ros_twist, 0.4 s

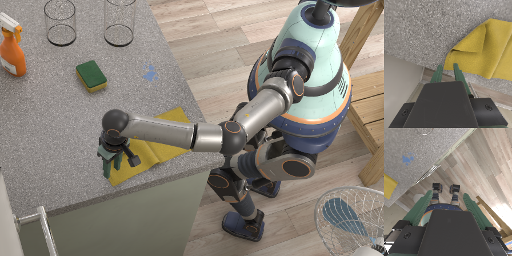R 383 -5 1155, 0 0 -100, 0 -100 0, 80. L 397 617 957, 1 2 -100, -33 -95 -2, 27. Camera 61 1343 2359, 11 -56 -82, -91 -38 14

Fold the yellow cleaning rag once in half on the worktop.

right_twist: {linear: {x: 0.000, y: 0.000, z: 0.000}, angular: {x: 0.00, y: 0.00, z: 0.00}}
right_gripper: {position: 0.080}
left_twist: {linear: {x: -0.058, y: 0.018, z: -0.011}, angular: {x: -0.05, y: 0.02, z: 0.89}}
left_gripper: {position: 0.027}
